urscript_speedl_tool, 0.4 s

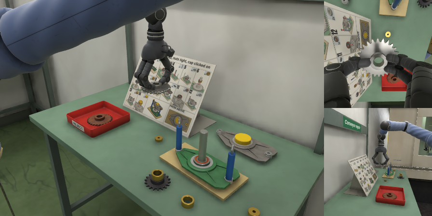R -25 367 951, -1 100 0, -74 0 -67, 33, tips 0 -29 158, 15 28 160, -15 26 160. Base. Camera 562, 0 44 90, 100 0 0

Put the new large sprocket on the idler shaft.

speedl(in_tool([0.204, 0.045, 0.004, 0.00, 0.00, 0.00]), a=5)
rq_move(224)
set_thumb([0.000, 0.000, 0.000])
set_index([0.000, 0.000, 0.000])
set_middle([0.000, 0.000, 0.000])
set_base([0.000, 0.000, 0.000])
